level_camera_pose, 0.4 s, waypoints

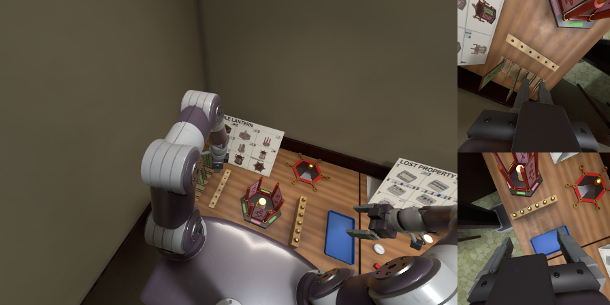R 459 685 183, -33 91 24, 57 0 82, 92. L -55 772 457, -8 100 0, -2 0 -100, 20. Base. Camera 1817, 0 81 58, 100 0 0
R615671296467591524557500582092 L486693364492600500498500400020 B500500500

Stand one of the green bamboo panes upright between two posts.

L460695372491600503465500406024
